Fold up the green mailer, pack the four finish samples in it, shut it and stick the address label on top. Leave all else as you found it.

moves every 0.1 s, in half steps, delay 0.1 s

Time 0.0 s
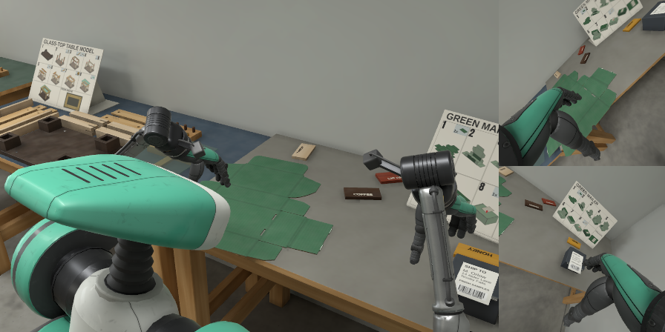C528 R582639427500600500571500571096t515488623i521606624m504606625r487607622l472604602e565656357 L477652495500600500430500429096t515512623i521394624m504394625r487393622l472396602e401660505

hold
Rt500498499i500502499
Rt500492497i500509496m500505498r500503499
Rt498485492i500516491m500513492r500510495l499505497
Rt498481487i500522485m500519487r500516490l499511492
Rt502483487i500515488m500518486r500516488l498518484
Rt502490491i500510490l499513487
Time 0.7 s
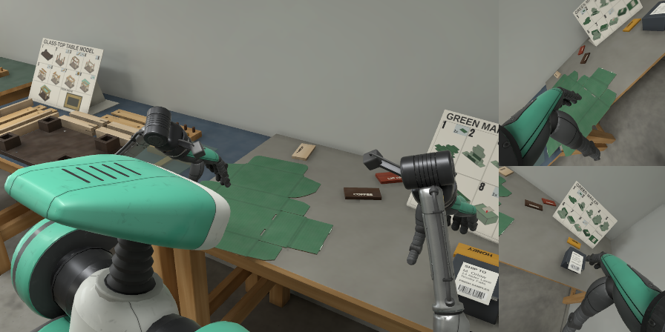C528 R582639427500600500571500571096t514468611i521624613m504624613r487622613l471615594e565656357 L477652495500600500430500429096t515512623i521394624m504394625r487393622l472396602e401660505

Rt501496495i500505494m500506495r500508493
Rt498499498r500506495l499504495
Rl499504496
Rt500500499 B501500501
Rl499503496 B504502505
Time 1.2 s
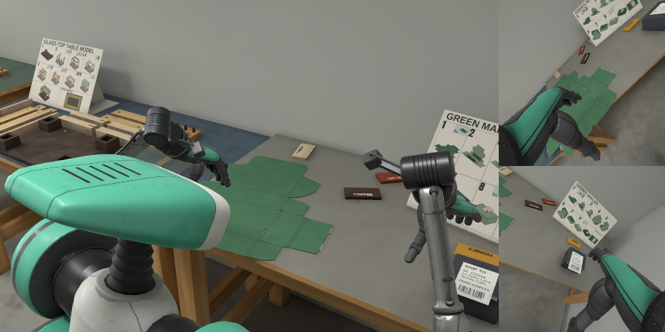C528 R582639427500600500570500571096t514464606i521629607m504630608r487631605l470624585e566656357 L477652495500600500430500429096t515512623i521394624m504394625r487393622l472396602e401660505

R500500500 L500500500 B508504510
Rt501500500l500501499 B512506516
B516507521
B520509526
B523511530
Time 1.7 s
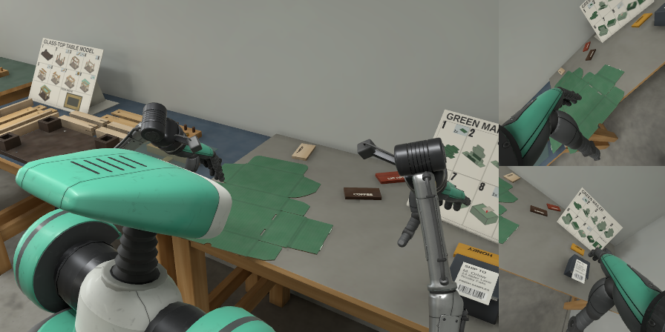C528 R581639443500600500566500575096t515464606i521629607m504630608r487631605l469625583e569656372 L472652504500600500434500425096t515512623i521394624m504394625r487393622l472396602e396660510

B526513535
B529515539
B532516542
B535517545
B537518549
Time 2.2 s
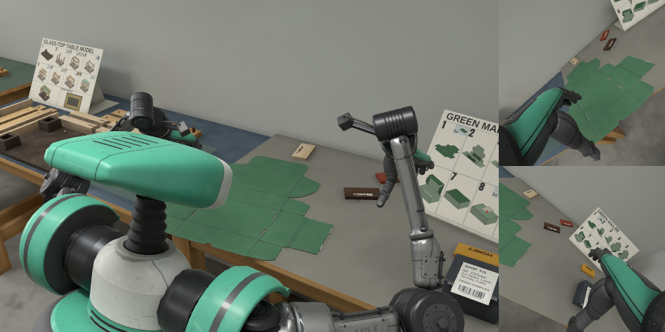C528 R575639479500600500555500584096t515464606i521629607m504630608r487631605l469625583e574656407 L458652525500600500445500416096t515512623i521394624m504394625r487393622l472396602e383660519

B538520551
B539520552
B541521553
B541521555
B541521555
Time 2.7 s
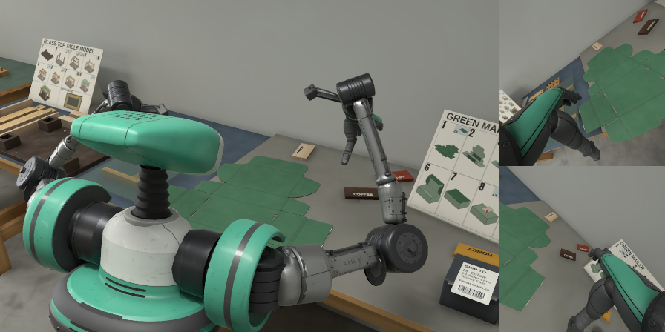C528 R560639526500600500538500593096t515464606i521629607m504630608r487631605l469625583e572656455 L437652548500600500462500407096t515512623i521394624m504394625r487393622l472396602e363660529

B540520554
B540520552
B539520551
B537519549
B535518547
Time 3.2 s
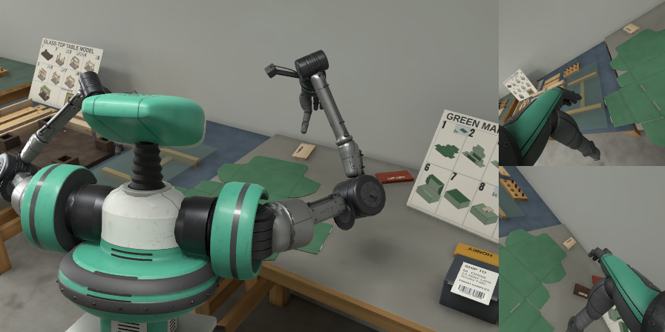C528 R536639568500600500520500598096t515464606i521629607m504630608r487631605l469625583e561656500 L411652567500600500480500402096t515512623i521394624m504394625r487393622l472396602e342660534

B533517544
B531515540
B528513536
B525512532
B521510528
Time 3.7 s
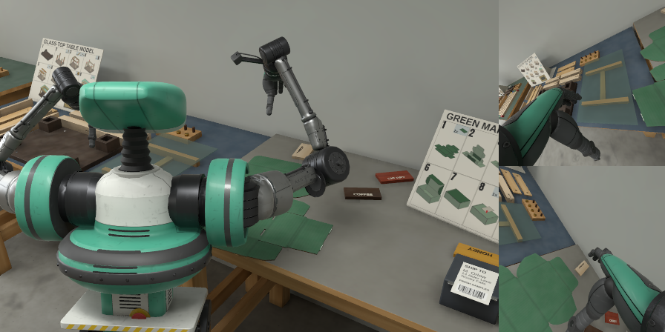C528 R513639597500600500506500600096t515464606i521629607m504630608r487631605l469625583e547656533 L389652578500600500494500400096t515512623i521394624m504394625r487393622l472396602e326660536

B517508523
B513506518
B509505512
B505503507
hold
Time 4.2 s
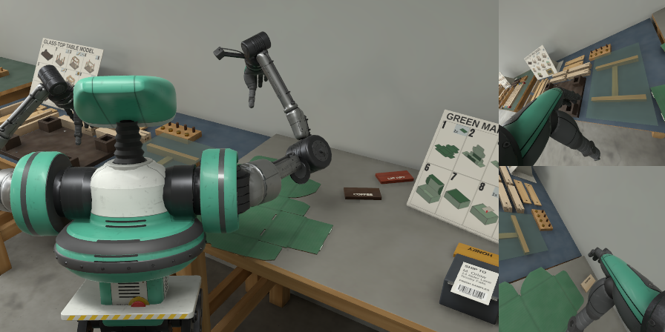C528 R502639607500600500500500600096t515464606i521629607m504630608r487631605l469625583e540656546 L380653582500600500500500400096t515512623i521394624m504394625r487393622l472396602e319660535

hold
hold
hold
hold
R500498500 L500498500
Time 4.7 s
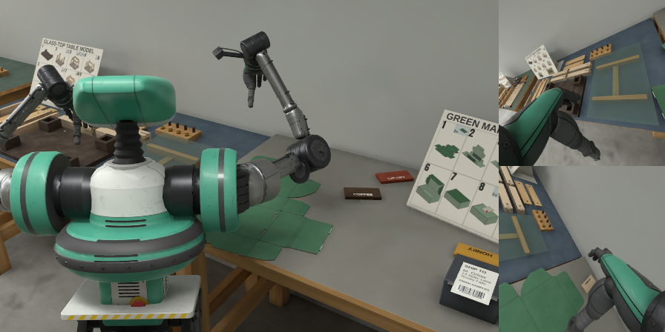C528 R502639607500600500500500600096t515464606i521629607m504630608r487631605l469625583e540656546 L380652581500600500500500400096t515512623i521394624m504394625r487393622l472396602e319660535

R501486496e498488498 L501486496e500490498
R501470494502500500500e495474493 L501470496502500500500e503476492
R499458496e491464490 L499460496e504466489
R498468498e491470492 L500470498500500500500e506472489
R500490502498500500500e492488497 L500490502
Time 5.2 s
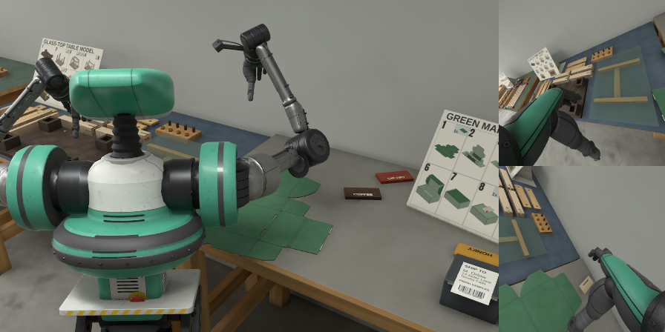C528 R502632606500600501500499600096t515464606i521629607m504630608r487631605l469625583e539650544 L380646581500600501500501400096t515512623i521394624m504394625r487393622l472396602e320654534

R501504506
L499504504
R500500502
L500496498500500500500
Rt500500501i500500501m500499501r500499500
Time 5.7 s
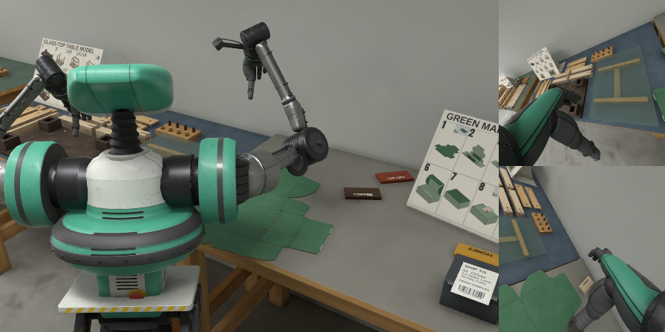C528 R503633607500600500500500600096t515464606i521629607m504630608r487631605l469625583e538650544 L380646581500600500500500400096t515512623i521394624m504394625r487393622l472396602e321654533

R509508506500502500500
R519524517500506500500t500501501i500499501r500499501l501499502e521500481
R537548533500510500500t500502502i500498501m500499500r500499502l501498502e539496464
R555564546500514500500t500501500i500498501m500499500r500499501l500499501e539502460
R564572553500516500500t500502502r500497503l501498502
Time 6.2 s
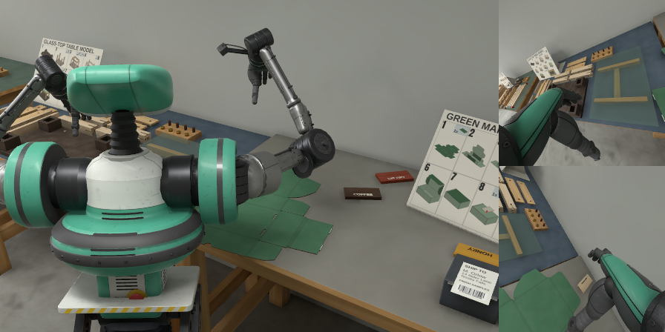C528 R510641613500600500506500600096t515465608i521628608m504629609r487629606l470623585e544650539 L380646581500600500500500400096t515512623i521394624m504394625r487393622l472396602e321654534

R568574556502518500500t500508505i500495503m500497501r500496503l501498503
R565576558502518500500t500501502i500498503m500498503l500499501
R566578556502518500500t500502502i500500501m500501500r500497503l501497503
R566580556500518500500t500507504i500496502m500498501r500498502
R566578556502518498500t500500501i500496503m500497503r500497502l501498502
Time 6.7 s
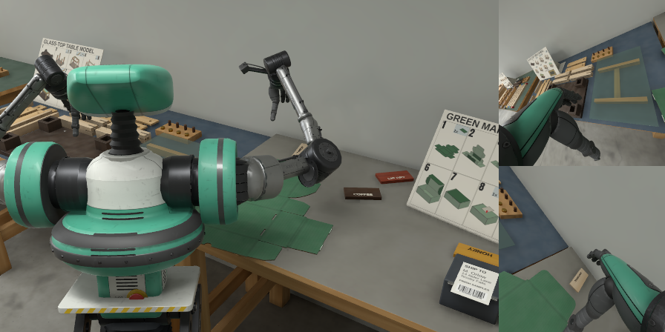C528 R527661627499600499522501598096t515470612i521625611m504627610r487624610l472618592e546656535 L380646581500600500500500400096t515512623i521394624m504394625r487393622l472396602e321654534

R563578557502518498500t500502502i500496503m500496504r500497502
R563580557502518498500i500498503m500497504r500497502l499500500
R562576555502518498500t500502501i500497502m500495503r500498502l499500500
R558572552502516498500t500502502i500497502m500496503r500498502l499500500
R546556542502512498500r500499501l500501499
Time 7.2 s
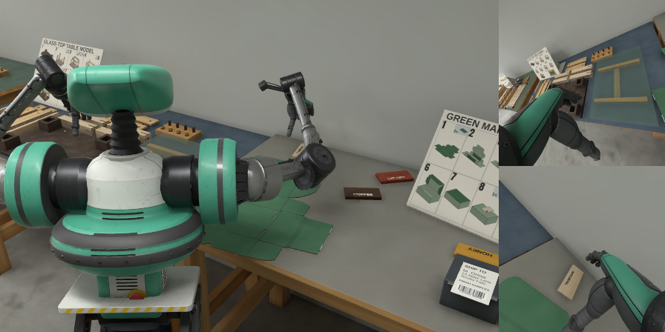C528 R543681642500600500537500593096t515473614i521619615m504620616r488621613l471615594e542660539 L380646581500600500500500400096t515512623i521394624m504394625r487393622l472396602e321654534

R532538528500510498500
R516520515t500501500i500498501m500498500
Rt500498498i500501500m500500499
R500500500502500500500t499500500i500501500m500500501
Rm500501500
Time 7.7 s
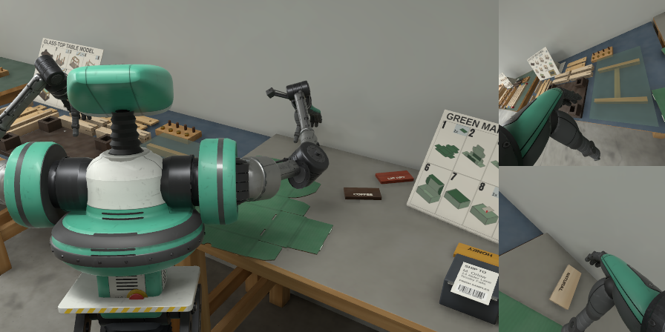C528 R547686645500600500541500591096t515474615i521619616m504619617r488620614l472615594e539661541 L380646581500600500500500400096t515512623i521394624m504394625r487393622l472396602e321654534

Rt500501501
R499510506
R500526514
R499546520 L500500500
R500560522
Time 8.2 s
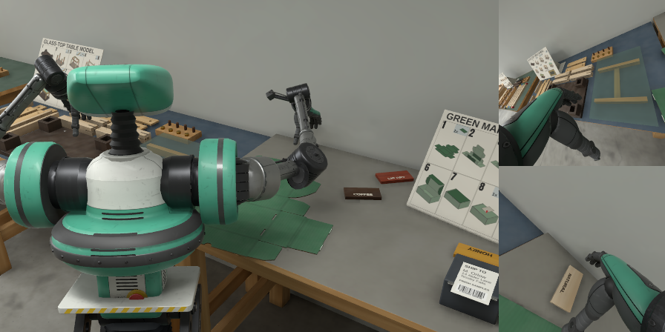C528 R547691648500600500540500591096t515475616i521619616m504620617r488620614l472615594e537662543 L380646581500600500500500400096t515512623i521394624m504394625r487393622l472396602e321654534

R499562518e487510508
R499554508
R500540500
R500532498
R502518500
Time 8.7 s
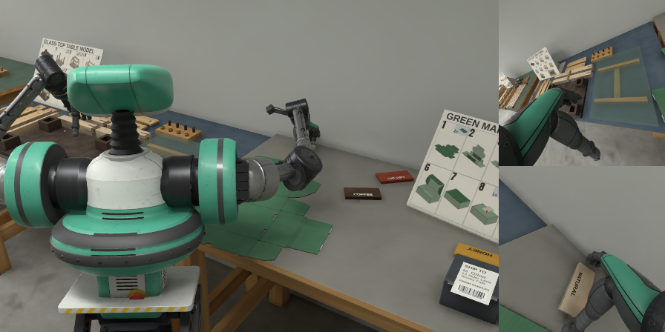C528 R547704650500600500540500591096t515475616i521619616m504620617r488620614l472615594e535665543 L380646581500600500500500400096t515512623i521394624m504394625r487393622l472396602e321654534

R500508498
hold
Rt500501501i500497502m500499501r500498501l500499501
Rt500505503i500493504m500495503r500494504l500495504
Rt500505503
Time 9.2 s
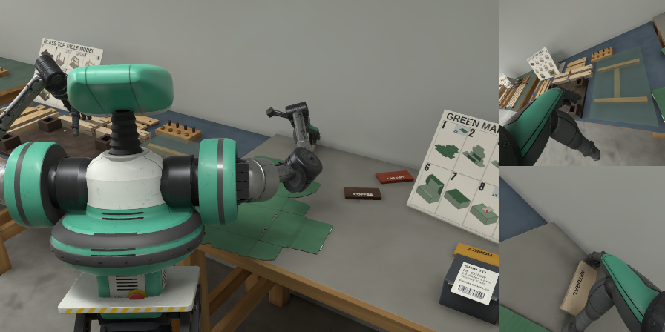C528 R547705650500600500541500591096t515476617i521616618m504618618r488618615l472614595e535666543 L380646581500600500500500400096t515512623i521394624m504394625r487393622l472396602e321654534

Ri500494503m500495503r500495503l500495504
R500500500t500502501i500495503m500496503r500495503l500495503
Rt500502501m500496503r500495503l500496503
Rt500502501i500496503m500496503r500495503l500494504
Rt500504502i500495503m500495503r500495502l500496503
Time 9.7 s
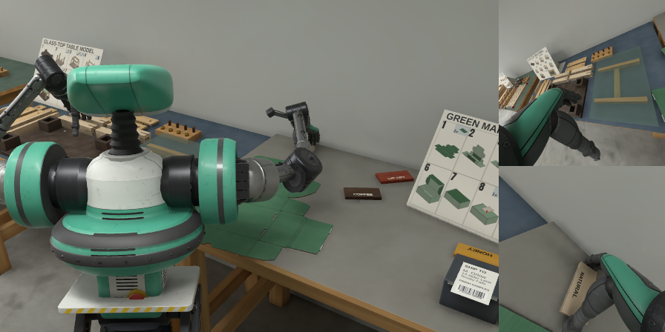C528 R547706650500600500541500591096t515481620i521609622m504612623r488610620l472606601e535666543 L380646581500600500500500400096t515512623i521394624m504394625r487393622l472396602e321654534

Rt500505503i500494503m500495503r500495501l500496503
Rt500505503i500494502m500494502r500495501l500497502
Rt500501500i500499500m500493501r500494500l500497502
Rm500493501r500499500l500499500
Ri500502500l500497502
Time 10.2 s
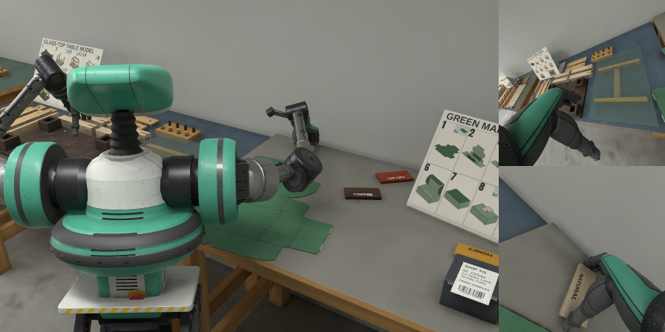C528 R547705650500600501540499591096t515482620i521606624m504607625r488604621l472600605e535666543 L380646581500600500500500400096t515512623i521394624m504394625r487393622l472396602e321654534

Rt500501500l500501499
Rl500503499
hold
Rm500494500
hold
Rm500494500l500499501
Rt500512504i500494502m500497501r500497501l500497502
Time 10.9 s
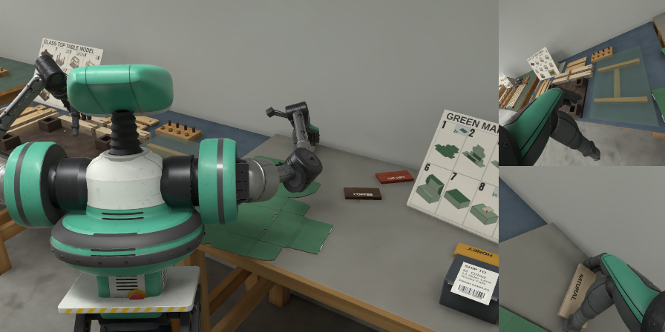C528 R547705650500600501540499591096t515481620i521606624m504604624r488605621l472603603e535666543 L380646581500600500500500400096t515512623i521394624m504394625r487393622l472396602e321654534

Rt500529506i500485504m500492502r500495501
Rt501545504i500477504m500487501r500494501
Rt501546503i500477504m500486501r500493501
Rt501547503i499475505m500484501l501498501
hold
Rr500493501
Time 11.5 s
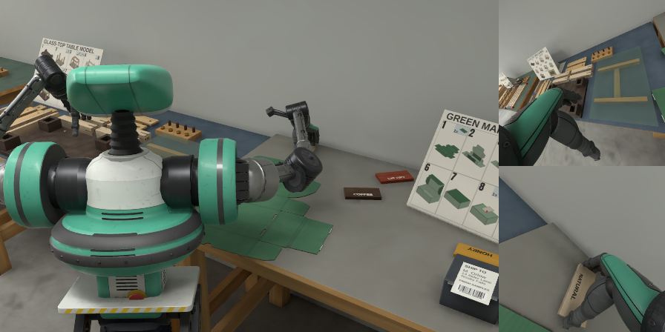C528 R547705650500600501540499592096t515484622i521604625m504603625r487603621l472599605e535665543 L380646581500600500500500400096t515512623i521394624m504394625r487393622l472396602e321654534

R500498498i500476504
R499486496
R504474478500504500500
R512476455500510500500t502532495i500473494m501478497r500496500l500497501
R525470425500518500500t503533485i500471490m501471495r500496500l500492503
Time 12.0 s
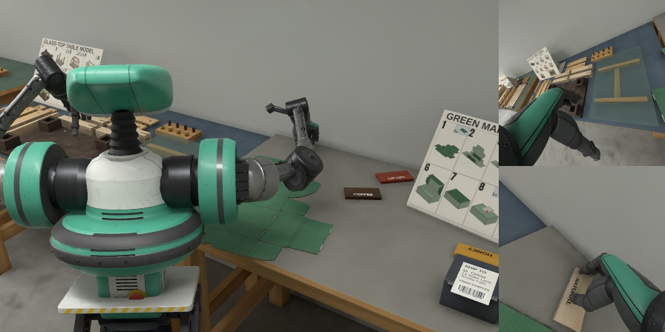C528 R547701647500600500542500591038t516529625i520577629m504588626r488597622l473598606e539665540 L380646581500600500500500400096t515512623i521394624m504394625r487393622l472396602e321654534

R533474398500524500500t504535482i500466486m501464494r500496500l500487503
R491508527500492500500t502522487i500481492m500476496r500496500l500485502
Rt502514492m500488498r500496500l500483501
Rt502514492i497484493m500495499r500496500l500484500
R502500502t502515491i497483493m500495499r500496500l500483500
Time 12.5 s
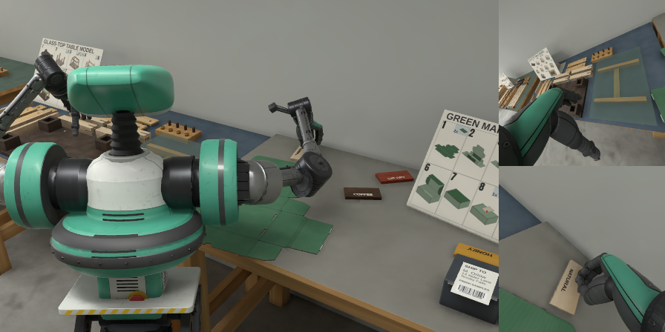C528 R548700645500600500543500590000t517551617i522556623m505551621r488590622l472576610e539666539 L380646581500600500500500400096t515512623i521394624m504394625r487393622l472396602e321654534

Ri497482493r500496499l500483500
Rt498483508i499504502m499504504r500499499l500493500
Rt499487507i501499501m500501503r500496500
Rt499489506i501498501m500500503r500495500l500497500
Rt500498502i500496500l500494500 L500500498
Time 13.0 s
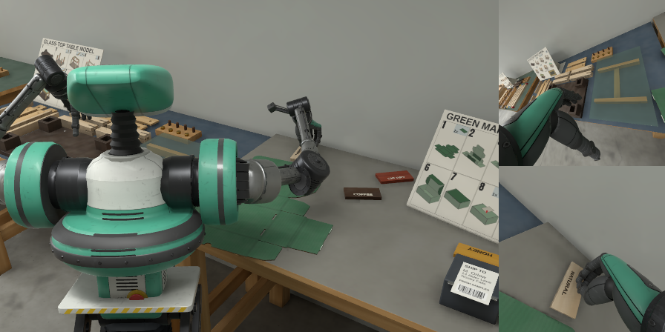C528 R548700645500600500543500590000t515540623i521557625m504552625r488585622l472561610e539666539 L380646581500600500500500400096t515512623i521394624m504394625r487393622l472396602e321654534

Rt500503501i500495500r500495500 L502498490e491492490
Ri500495500r500495500l501496499 L502498490e491490490
Rt501506498i500497499m500498499r500493500
Rt503522490i499488495m500494497r500489500
Rt505535480i498481490m501490494r500486500
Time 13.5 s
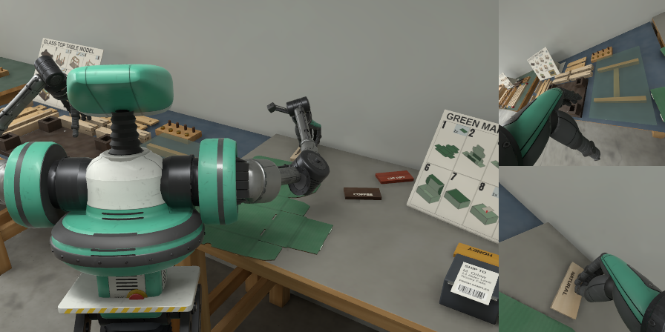C528 R548700645500600500543500590000t515542624i521552625m504550625r488576622l473553609e539666539 L380646580500600500500500400096t515512623i521394624m504394625r487393622l472396602e320653533

Rt506537477i498479489m501490494r500486500
Rt504526486i498489495m501493496
Rt502503499i500510502m499507501r501487493l501497499
Rt500475505i502531503m500527504r502480476l507487488
Rt499448503i503543500m501547502r502481459l509482468
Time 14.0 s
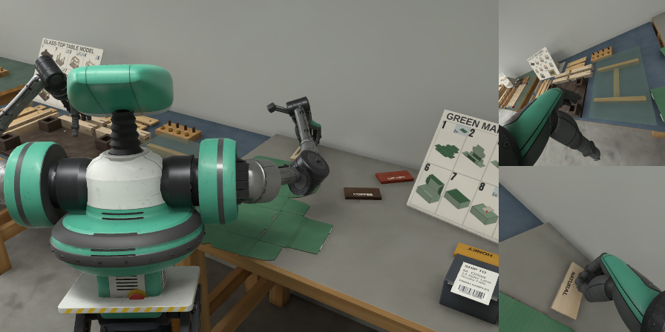C528 R548700645500600500543500590000t515548622i521558627m504553625r488555617l474551608e539666539 L380646580500600500500500400096t515512623i521394624m504394625r487393622l472396602e320653533

Rt500450503m502547500r502490456l505488460
Rt501466498i501524496m502530497r500499471l499501467
Rt501482496i500512497m501514497r500500489l498504482
Rt500490497r500500498
R498498500r500500498
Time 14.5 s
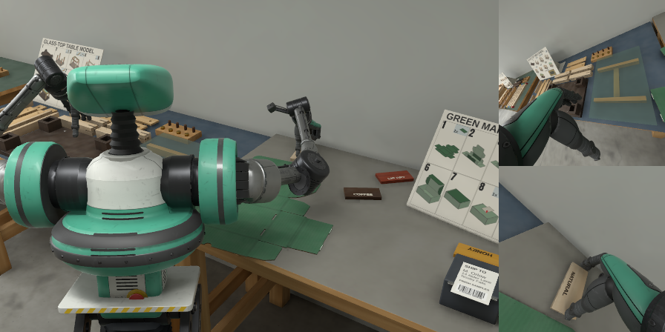C528 R548700645500600500543500590096t516492624i524605625m506605626r490539569l479539561e539666539 L380646580500600500500500400096t515512623i521394624m504394625r487393622l472396602e320653533

R484496501498496502500r500500498l500500499
R463492502493490503500r500500498
R440490504487482504500
R430488506485476506500r500501499
R440502506489480506500
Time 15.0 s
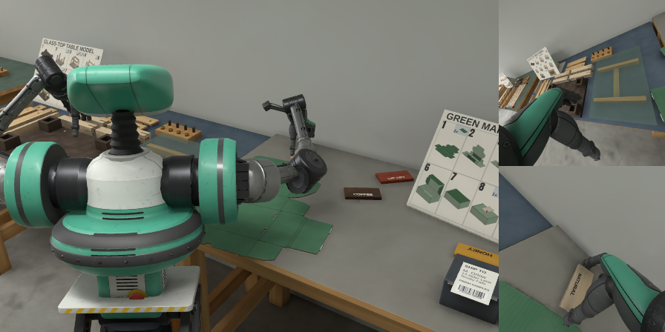C528 R539698646498600494535506594096t515488623i524605624m506606625r490539567l479539560e535665543 L380646580500600500500500400096t515512623i521394624m504394625r487393622l472396602e320653533

R465518502493488503500
R494526497
R515520492
R532510489
R538502488
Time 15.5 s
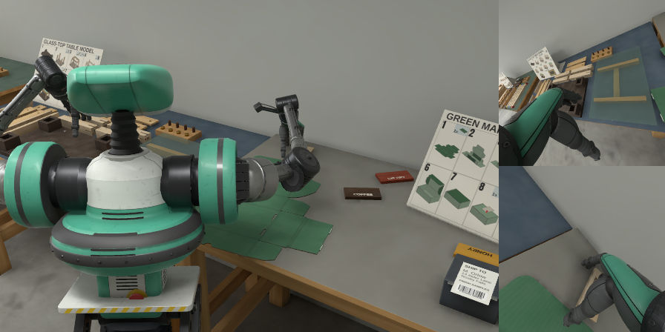C528 R535702645497599490527511596096t515488623i524605624m506606625r490540566l479539560e535666543 L380646580500600500500500400096t515512623i521394624m504394625r487393622l472396602e320653533

R542498489
R544500489e518490489
R544500491
R544498491
R540496491
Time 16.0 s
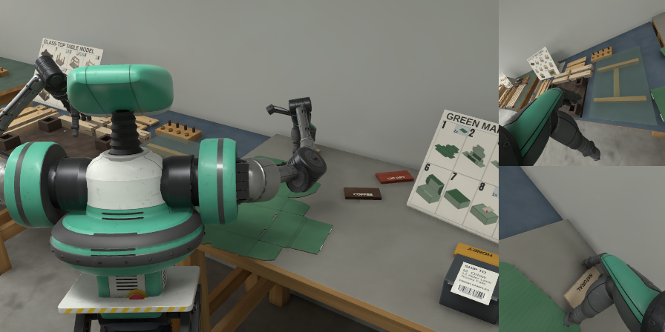C528 R546703643497599490527511596096t515488623i524605624m506606625r490540566l479539560e538664541 L380646580500600500500500400096t515512623i521394624m504394625r487393622l472396602e320653533

R540498489
R539500482
R536500478
R533498473
R529500470
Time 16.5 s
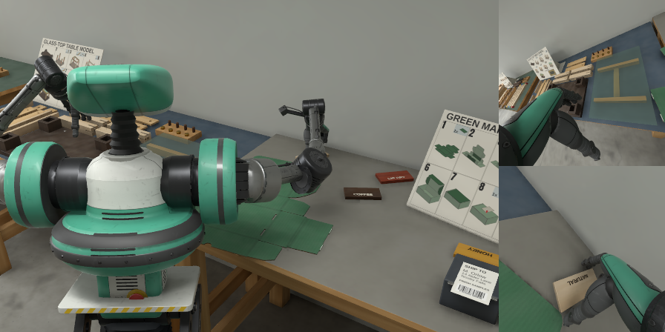C528 R556702639497599490527511596096t515488623i524605624m506606625r490540566l479539560e542664537 L380646580500600500500500400096t515512623i521394624m504394625r487393622l472396602e320653533

R528500468
R528500466
R526494468
R521486473t500502501i500499500m500498500
R514466486500494500500
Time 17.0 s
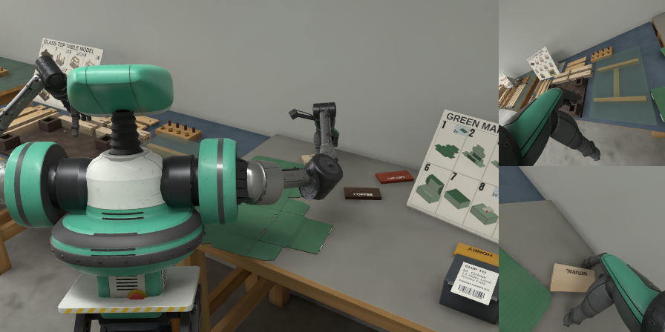C528 R563702630497599490528510596096t515488623i524605624m506606625r490540566l479539560e548664529 L380646580500600500500500400096t515512623i521394624m504394625r487393622l472396602e320653533

R506446499504486501500t500507501i500498500m500498500
R496438510510470500500t500507501i500497500m500495500
R492444511514454498500i501499499m500495500
R490456511514456498500t500505500i501501499m500495500
R490470509512468500500i501504498m500495500
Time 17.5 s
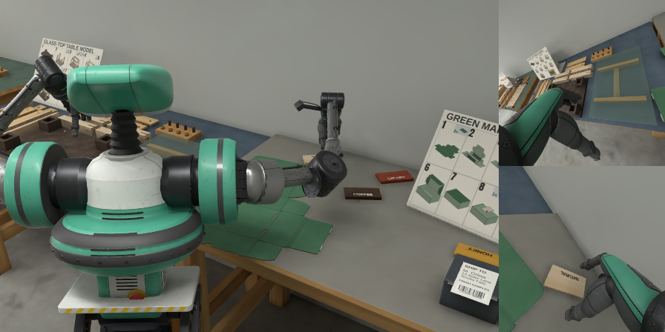C528 R564689631499600497503503600087t515496624i523595627m506600625r490540566l479539560e549661529 L380646580500600500500500400096t515512623i521394624m504394625r487393622l472396602e320653533

R491484507506484499500i500504498m500495500
Rt500503500i500507498m500498500
Rt500514501i500501500m500494500r500500498l500500498
Rt500499500i500504498m500499500r500500499l501500500
R500502498t500497500i500502498
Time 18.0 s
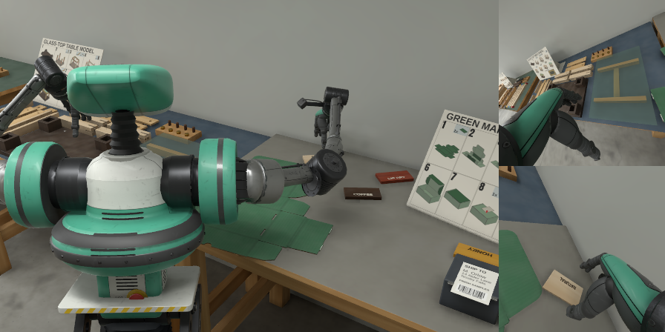C528 R562686633500600501493499600074t515506625i523597627m506594625r490540565l479539559e549660530 L380646580500600500500500400096t515512623i521394624m504394625r487393622l472396602e320653533

R498514502i500503498r500500501l500500501
R495532505i501501498m500500501
R492550509t500501500i501502499m500499500
R492562509t500513501i500501500m500493500r500500498l500500499
R495560505t500499500i500502499m500499500r499500500l501500500
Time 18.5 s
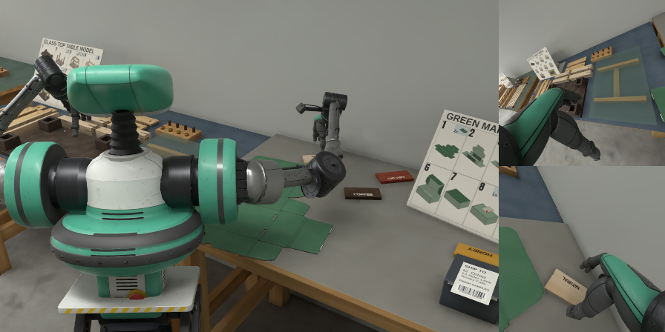C528 R561694634500600501493499600079t515501625i524597626m506594625r490540566l478539560e548664530 L380646580500600500500500400096t515512623i521394624m504394625r487393622l472396602e320653533

R498554502t500497499i500499499m500501500r500500501
R500540500502500500500t500493499r500500501
R500528500i500497500
R500516500i500497500m500501500e503500496
Ri500498500
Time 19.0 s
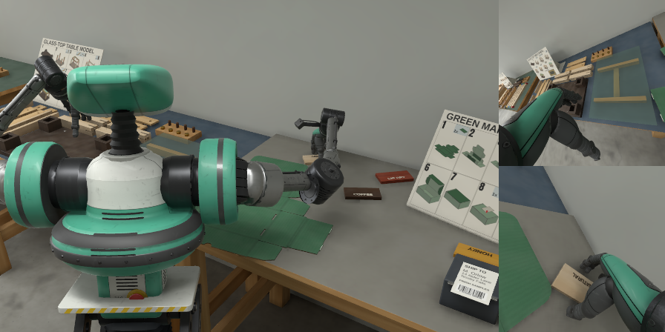C528 R561705634500600502493498600079t515500624i524595626m506593625r490540566l479539560e547667529 L380646580500600500500500400096t515512623i521394624m504394625r487393622l472396602e320653533

hold
Rt500502500i500499500m500498500
Rt500505500i500496500m500495500
hold
Rt500506500i500496500m500495500
Rt500506500i500496500m500495500
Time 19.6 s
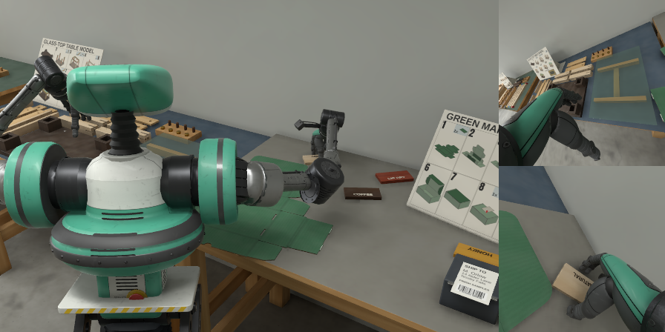C528 R561705634500600502493498600072t515502624i524590626m506589625r490540566l479539560e547666529 L380646580500600500500500400096t515512623i521394624m504394625r487393622l472396602e320653533

Rt500506500i500496500m500495500
Rt500506500i500496500m500495500
Rt500506500i500496500m500495500
Rt500506500i500496500m500495500
Rt500506500i500496500m500495500
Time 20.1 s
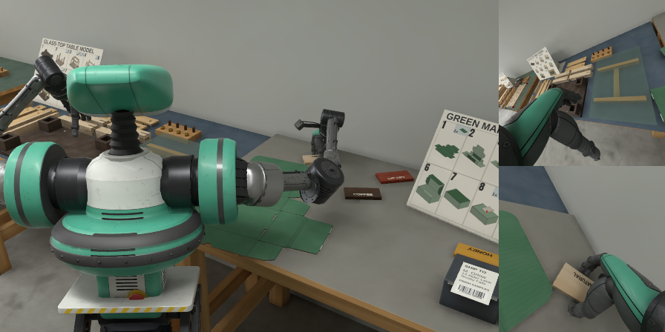C528 R561705634500600501493499600061t515507624i524583626m506582625r490540566l479539560e547666529 L380646580500600500500500400096t515512623i521394624m504394625r487393622l472396602e320653533

Rt500506500i500495500m500495500
Rt500506500m500495500
Rt500506500i500495500m500495500
Rt500506500i500495500m500499500
Rt501501501i500495500m500501500
Rt501508500i500497499m500497499
